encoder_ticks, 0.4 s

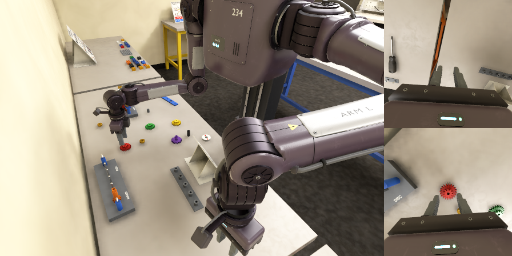R joints -3 -2 22 94 -19 -91 35, 415 -330 55, 0 0 -100, -60 -80 0, 44. L joints 87 69 -102 105 -75 -5 125, 429 344 211, 0 0 -100, 0 -100 0, 28. Torso joints 880. Base. Camera 630 475 699, -49 -63 -60, -79 61 0
2014,2029,2294,3119,1827,1013,2442,44,3033,2831,885,3240,1193,1989,3473,28,880,0,0,2048

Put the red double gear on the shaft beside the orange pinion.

2004,2050,2272,3068,1837,1074,2449,44,3033,2831,885,3241,1193,1988,3473,28,880,0,0,2048
